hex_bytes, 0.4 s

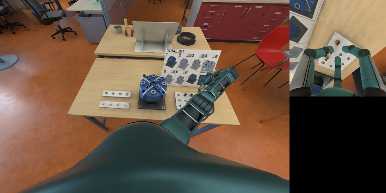R 436 597 429, 0 100 0, -1 0 -100, 30, tips 0 -23 152, 20 11 152, -20 11 152. Camera 701, 0 85 53, 100 0 0

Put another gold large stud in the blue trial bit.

8047FE981800800800CCA800800800800800800800800800
